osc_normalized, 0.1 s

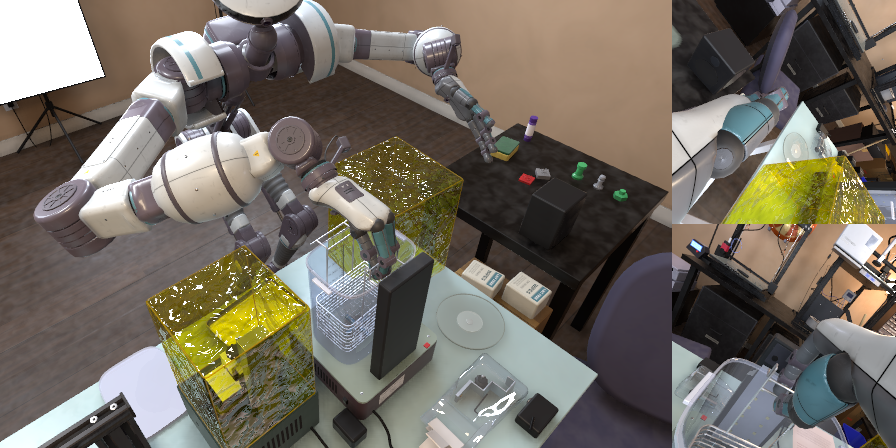R 840 -243 309, 37 0 -93, 93 1 37, 0, tips 21 50 153, 29 68 154, 6 69 153. L 629 221 288, 33 -91 -25, -77 -41 49, 35, tips 72 -128 91, 38 -177 120, 6 -189 125. Camera 1220 -683 934, -55 49 -68, 66 75 1

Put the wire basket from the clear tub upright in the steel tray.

[-0.023, -0.001, 0.000, 0.000, 0.000, 0.000, 1.00, 0.000, 0.000, 0.000, 0.000, 0.000, 0.000, 0.000, 0.000, 0.000, 0.000, 0.000, 0.000, 0.000, 0.000, 0.000, 0.42, 0.000, 0.000, 0.000, 0.000, 0.000, 0.000, 0.000, 0.000, 0.000]
